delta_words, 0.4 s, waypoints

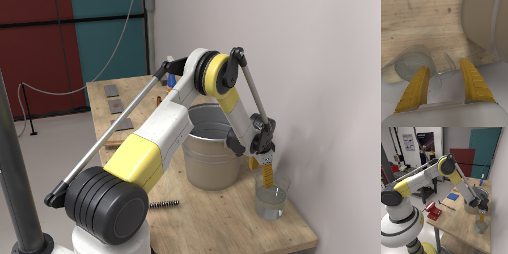R 262 896 1151, 12 96 24, -39 -17 90, 78. Camera 999, 0 51 86, 100 -1 0

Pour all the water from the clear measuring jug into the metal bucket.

R right 2 down 8 tipaway 0 close 65
